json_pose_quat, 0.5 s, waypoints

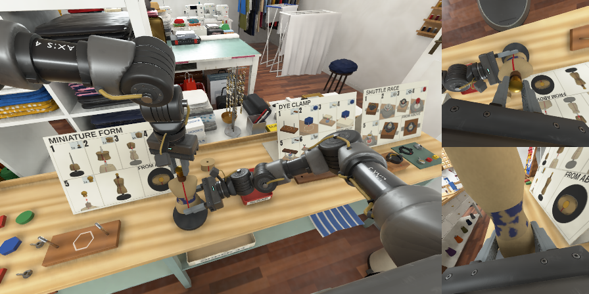R 463 28 86, -2 97 -26, 100 2 0, 58. L 463 23 263, 0 0 -100, 43 90 0, 24. Base. Camera 130 -18 654, 70 -16 -69, -22 -97 0
{"right": {"position": [0.463, 0.028, 0.086], "rotation": [0.435, -0.556, -0.565, -0.426], "gripper": 0.058}, "left": {"position": [0.463, 0.023, 0.263], "rotation": [0.002, -0.218, -0.976, 0.000], "gripper": 0.024}, "base": [0.000, 0.000, 0.000]}

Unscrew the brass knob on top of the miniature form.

{"right": {"position": [0.464, 0.029, 0.086], "rotation": [0.436, -0.555, -0.566, -0.426], "gripper": 0.048}, "left": {"rotation": [0.002, -0.217, -0.976, 0.000], "gripper": 0.035}}
